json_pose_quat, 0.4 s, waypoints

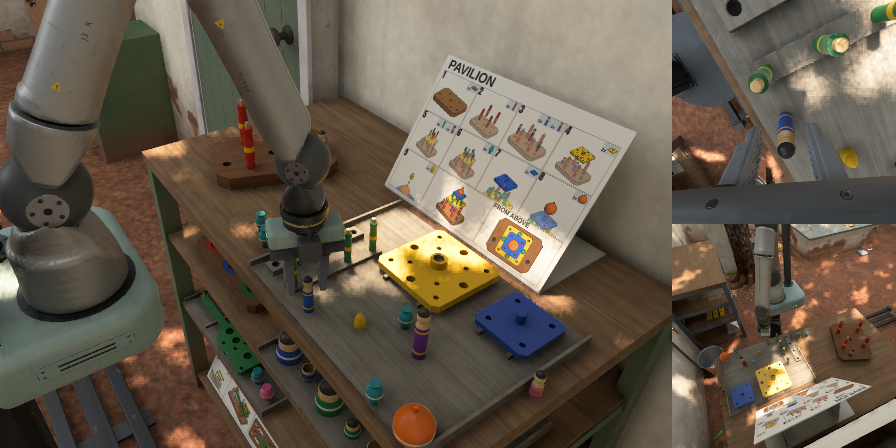R 341 -156 923, 0 0 -100, 94 -35 0, 39. Base. Camera -2 -743 1533, 46 67 -59, 83 -56 0
{"arm": {"position": [0.341, -0.156, 0.923], "rotation": [0.000, -0.821, -0.571, 0.002], "gripper": 0.039}, "base": [0.000, 0.000, 0.000]}

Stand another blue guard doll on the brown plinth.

{"arm": {"position": [0.341, -0.156, 0.903], "rotation": [-0.001, -0.821, -0.571, 0.001]}}
